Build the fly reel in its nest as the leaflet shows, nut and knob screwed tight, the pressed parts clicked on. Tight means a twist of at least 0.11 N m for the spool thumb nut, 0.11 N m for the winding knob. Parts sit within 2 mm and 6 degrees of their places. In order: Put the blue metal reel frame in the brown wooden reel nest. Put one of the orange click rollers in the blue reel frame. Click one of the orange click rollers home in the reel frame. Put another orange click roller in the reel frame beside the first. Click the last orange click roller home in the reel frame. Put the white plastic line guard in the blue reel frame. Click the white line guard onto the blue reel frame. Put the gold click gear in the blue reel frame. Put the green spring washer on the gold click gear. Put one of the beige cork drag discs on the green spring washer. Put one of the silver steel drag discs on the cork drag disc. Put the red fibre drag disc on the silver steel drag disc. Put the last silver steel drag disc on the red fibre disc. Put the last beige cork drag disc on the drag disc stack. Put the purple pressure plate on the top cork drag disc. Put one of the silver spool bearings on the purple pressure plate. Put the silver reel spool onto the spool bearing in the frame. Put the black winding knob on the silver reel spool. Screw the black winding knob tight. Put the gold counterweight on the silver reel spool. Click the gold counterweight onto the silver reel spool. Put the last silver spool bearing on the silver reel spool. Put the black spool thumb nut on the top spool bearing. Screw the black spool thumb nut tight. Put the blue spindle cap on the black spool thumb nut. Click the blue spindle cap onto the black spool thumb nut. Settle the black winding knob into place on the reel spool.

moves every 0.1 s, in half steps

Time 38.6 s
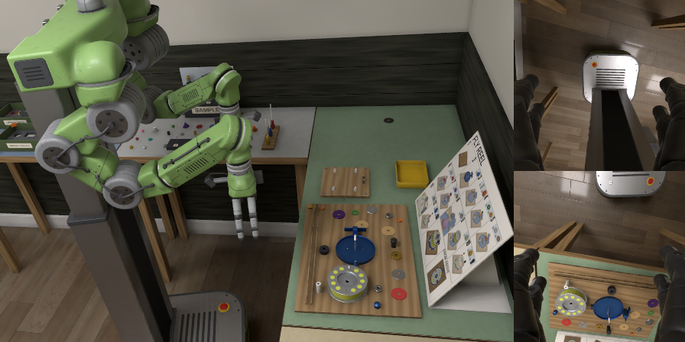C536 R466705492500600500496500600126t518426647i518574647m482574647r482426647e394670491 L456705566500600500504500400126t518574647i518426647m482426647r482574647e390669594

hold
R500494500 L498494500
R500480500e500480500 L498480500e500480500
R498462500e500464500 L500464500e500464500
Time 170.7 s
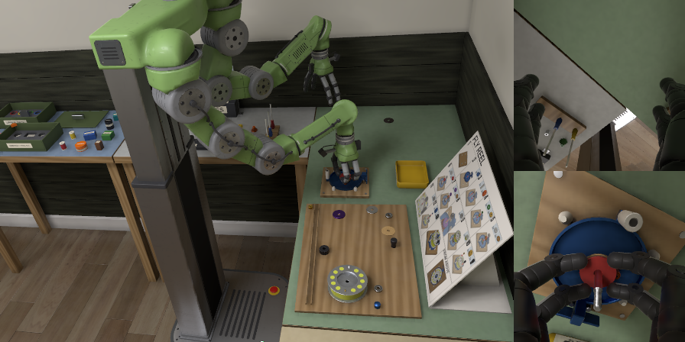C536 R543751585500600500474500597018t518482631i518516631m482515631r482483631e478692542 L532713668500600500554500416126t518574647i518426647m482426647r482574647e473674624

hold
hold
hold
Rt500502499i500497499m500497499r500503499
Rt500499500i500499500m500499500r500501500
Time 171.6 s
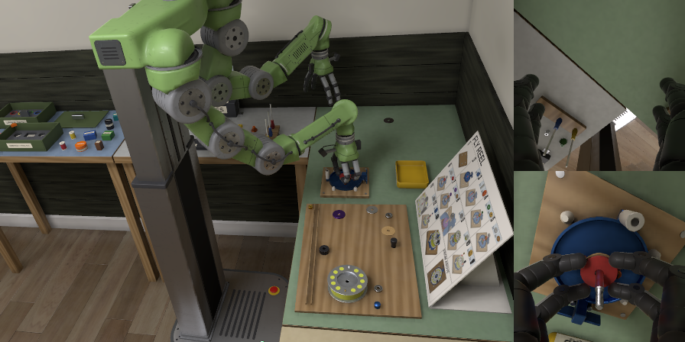C536 R543751584500600500474500597022t518480631i518518631m482517631r482482631e478692542 L532713668500600500554500416126t518574647i518426647m482426647r482574647e473674624

Rt500497500i500505500m500505500r500496500
Rm500505500
hold
hold
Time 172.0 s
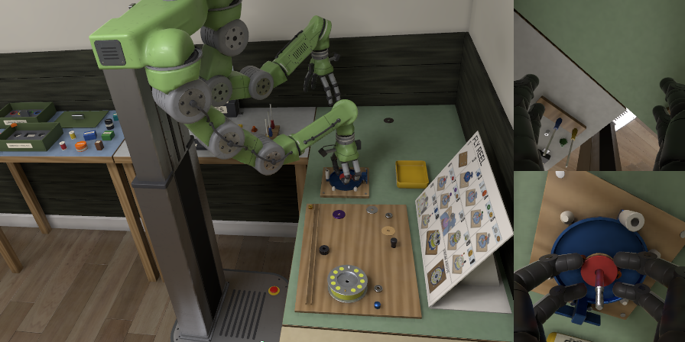C536 R543751584500600500474500597030t518477631i518522631m482523631r482478631e478692542 L532713668500600500554500416126t518574647i518426647m482426647r482574647e473674624

Rt500501500
Rt500501500
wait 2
R499478498
R501454496
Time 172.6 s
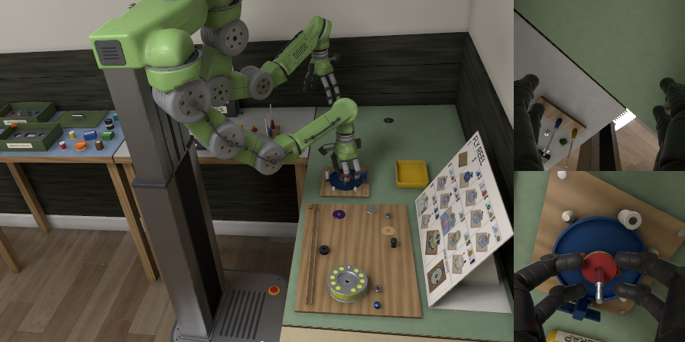C536 R543748584500600500474500597029t518478631i518523631m482523631r482478631e478692542 L533713668500600500554500416126t518574647i518426647m482426647r482574647e473674624

R506430481500502500500
R510424461500504500500t500498500i500502500m500502500r500498500
R522454432500508500500
R532494407499512503500
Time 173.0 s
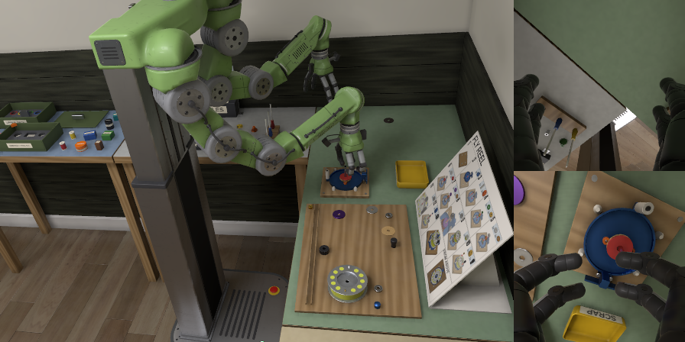C536 R547737574501600500478500598032t518476631i518524631m482525631r482476631e479691539 L532713668500600500554500416126t518574647i518426647m482426647r482574647e473674624

R537526397499514503500
R536538399500512500500
R533542403500512500500
R531538410500512500500
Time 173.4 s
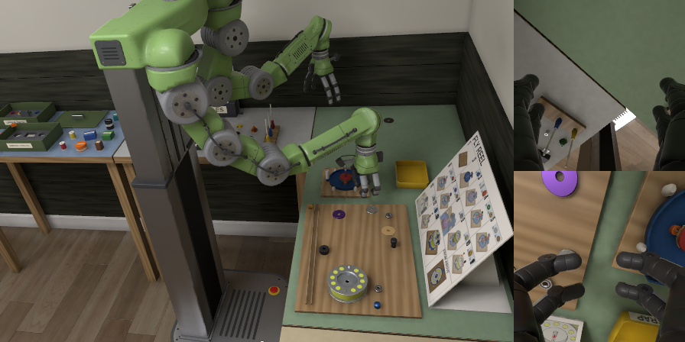C536 R555745554499600501487499599033t518476631i518524631m482525631r482476631e482692530 L533713668500600500554500416126t518574647i518426647m482426647r482574647e473674624

R524530427497510499500
R517520448499506498500
R508510472499504498500
hold
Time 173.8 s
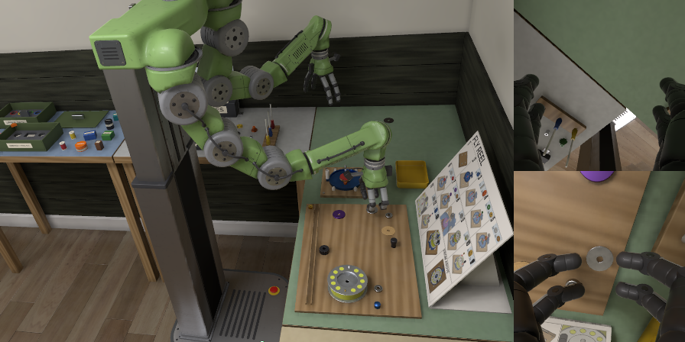C536 R558749544500600500491500600033t518476631i518524631m482525631r482476631e483693526 L532713668500600500554500416126t518574647i518426647m482426647r482574647e473674624

hold
hold
hold
R496512499
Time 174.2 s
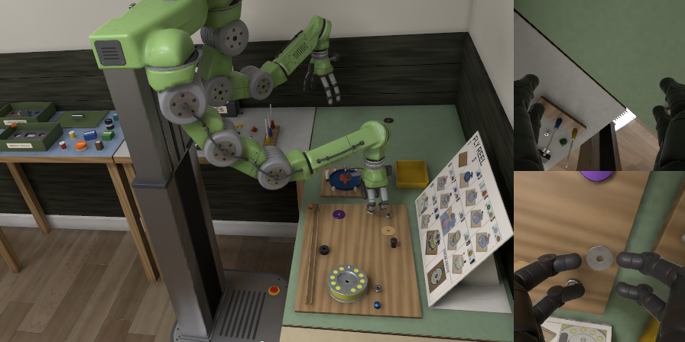C536 R558749545500600500491500600033t518476631i518524631m482525631r482476631e483693526 L532713668500600500554500416126t518574647i518426647m482426647r482574647e473674624

R493524498
R493530498
R496528499500500500500
R498522501
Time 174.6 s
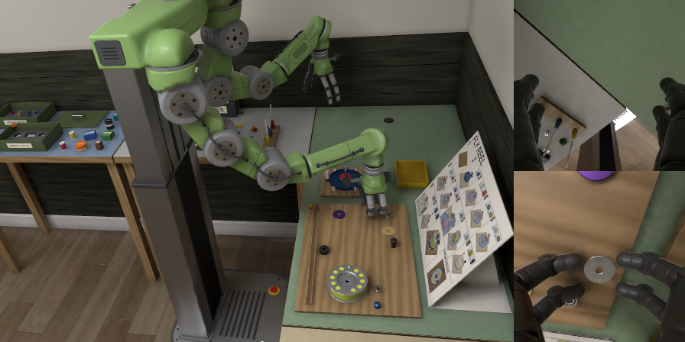C536 R557755545499600500491500600033t518476631i518524631m482525631r482476631e483694526 L532713668500600500554500416126t518574647i518426647m482426647r482574647e473674624

R497516499
hold
hold
Rr500499500
Rt500504500i500497500m500497500r500503500
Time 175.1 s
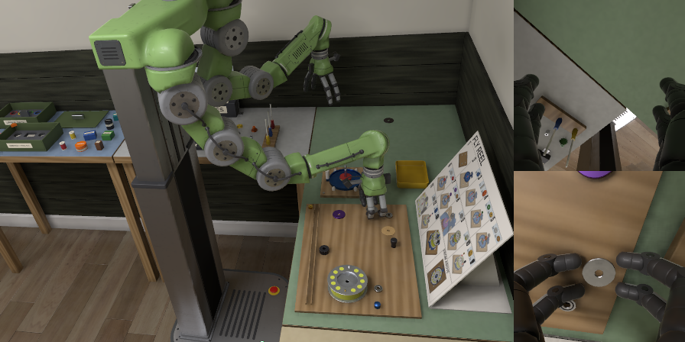C536 R558757545500600500491500600033t518476631i518524631m482525631r482476631e483694526 L532713668500600500554500416126t518574647i518426647m482426647r482574647e473674624

Rt500506500i500495500m500495500r500505500
Ri500495500m500495500
Ri500495500m500495500r500505500
Rt500502500i500495500m500495500r500505500
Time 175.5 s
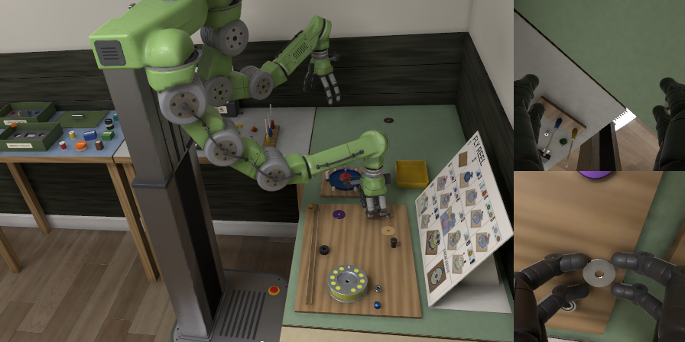C536 R558757545500600500491500600021t518482631i518519631m482519631r482482630e483694526 L532713668500600500554500416126t518574647i518426647m482426647r482574647e473674624

Ri500495500m500495500r500505500
Rt500503500i500495500m500495500r500505500
Rt500503500i500495500m500500501r500500501
Rt500504500i500495500m500501500r500499500
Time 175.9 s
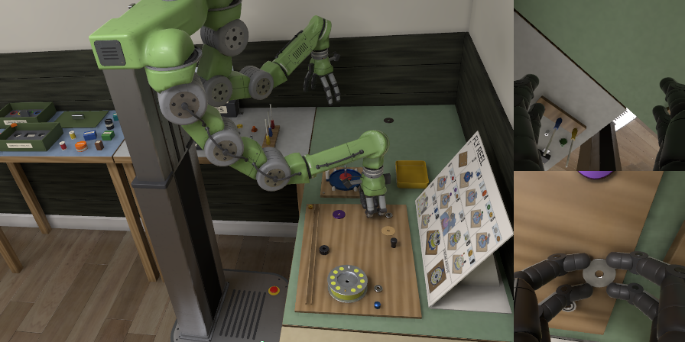C536 R558757545500600500491500600014t518484631i518514631m482515631r482485631e483694526 L532713668500600500554500416126t518574647i518426647m482426647r482574647e473674624

Rt500504500i500495500r500499500
Rt500504500i500494500
Rt500504500
Rt500504500i500494500
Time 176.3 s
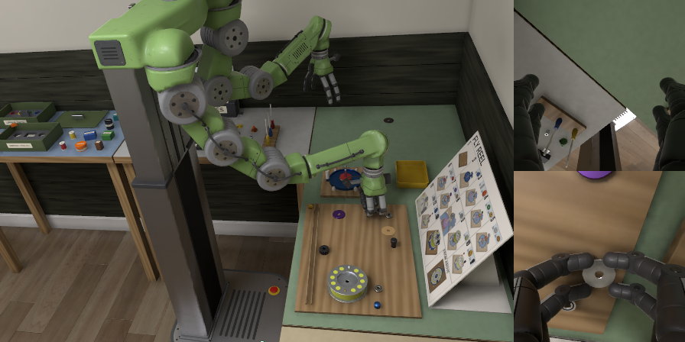C536 R558756545500600500491500600008t518488631i518511632m482517631r482483631e483694526 L532713668500600500554500416126t518574647i518426647m482426647r482574647e473674624

Rt500505499i500494499
Ri500493499
Rt500505499
hold
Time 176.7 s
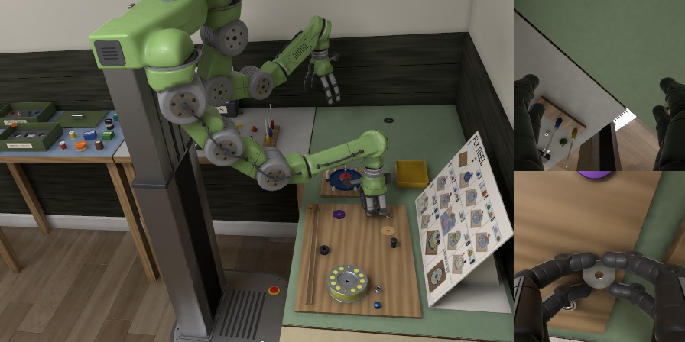C536 R558756545500600500491500600004t518490632i518510632m482517631r482483631e483694526 L532713668500600500554500416126t518574647i518426647m482426647r482574647e474674624

Rt500505499
Rt500505498i500498498
Rt500505498
Rt500502497i500493496m500495498r500505498
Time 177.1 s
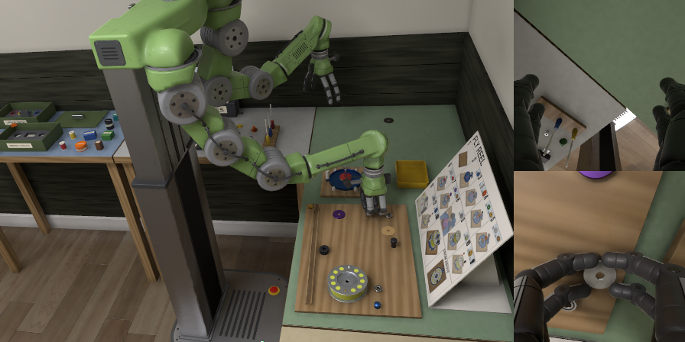C536 R558756545500600500491500600002t518493631i518510631m482518631r482483631e483694526 L532713668500600500554500416126t518574647i518426647m482426647r482574647e474674624

Rt500502497i500491496m500493497r500506497
Ri500492496
Rm500494497
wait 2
R497494499
R497484499
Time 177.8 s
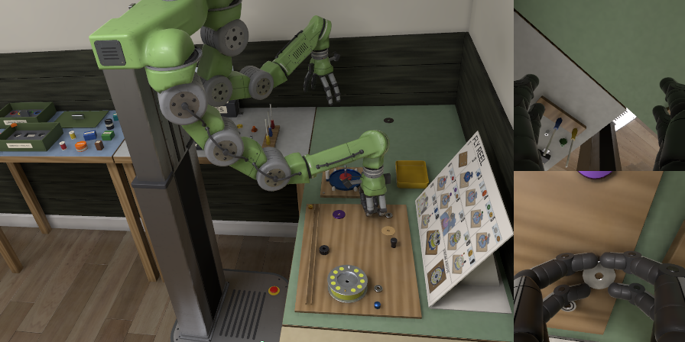C536 R557756545500600500491500600001t518491631i518509631m482517631r482482631e483694526 L532713668500600500554500416126t518574647i518426647m482426647r482574647e473674624

R496472508
R492466520
R482460540500498500500
R474456561
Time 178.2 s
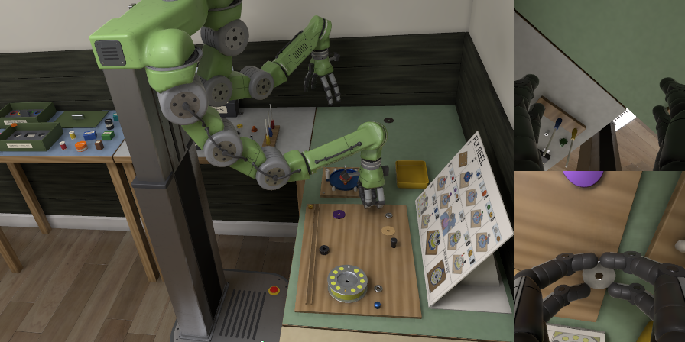C536 R556750549500600500491500600001t518491631i518508631m482517631r482482631e482693527 L533713668500600500554500416126t518574647i518426647m482426647r482574647e473674624

R468456576
R466456583501498502500
R465458585501496502500
R465460585
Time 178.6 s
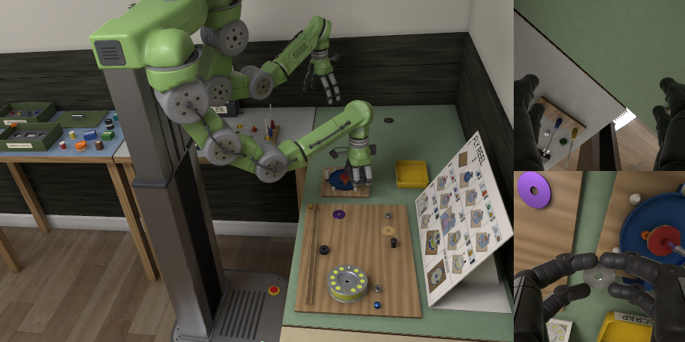C536 R549741566500600500489500599001t518491631i518508631m482517631r482482631e480692534 L532713668500600500554500416126t518574647i518426647m482426647r482574647e473674624

R466464583500498500500
R468470576500498500500
R477486556
R485502537
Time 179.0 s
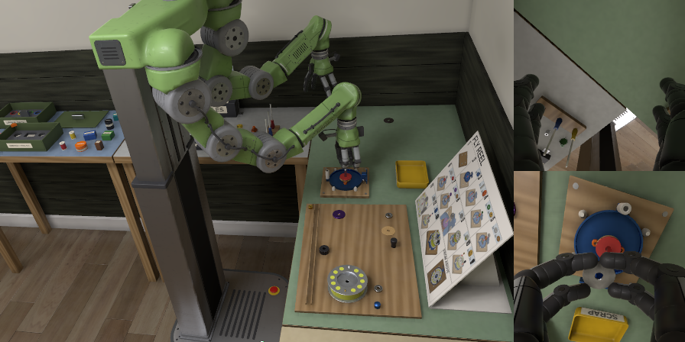C536 R543735582500600499488501599001t518491631i518508631m482517631r482482631e479689542 L532713668500600500554500416126t518574647i518426647m482426647r482574647e473674624

R490506516
hold
hold
hold
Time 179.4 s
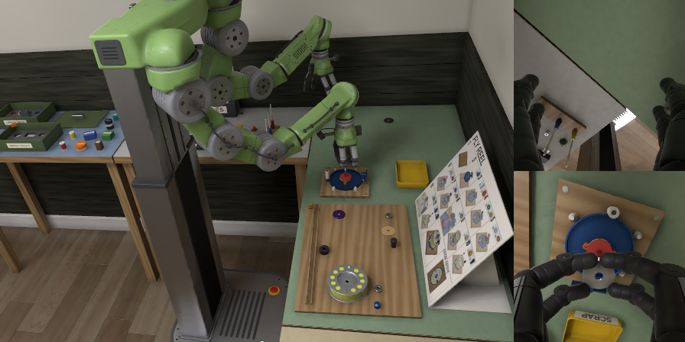C536 R543736584500600500488500599001t518491631i518508631m482516631r482482631e479689543 L533713668500600500554500416126t518574647i518426647m482426647r482574647e473674624

R496508499
R494518500
R494522500500498500500
R496520499
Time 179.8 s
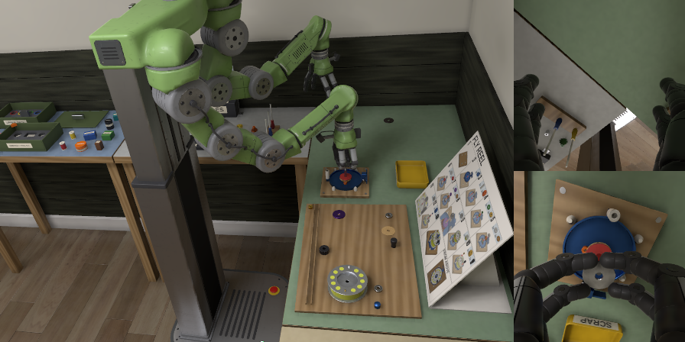C536 R542739584500600500488500599001t518491631i518508631m482516631r482482631e479690542 L532713668500600500554500416126t518574647i518426647m482426647r482574647e473674624

R497520499
R497522499
R497532499
R497540497
